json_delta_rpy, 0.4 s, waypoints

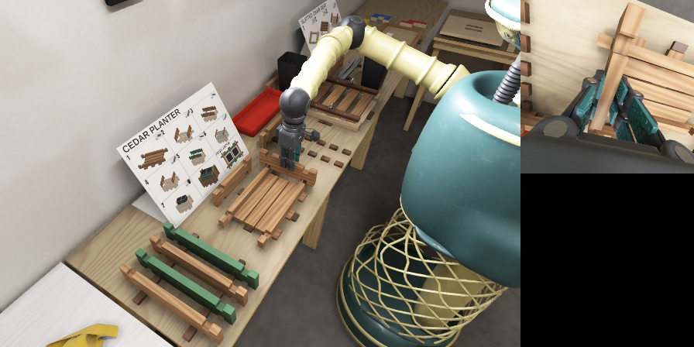R 513 285 102, 0 -1 -100, -9 100 -1, 18. Camera 108 992 854, 42 -57 -71, -80 -60 0

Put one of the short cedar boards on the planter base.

{"arm": {"position": {"x": 0.5, "y": -0.3, "z": -9.8}, "grip": 0.00}}
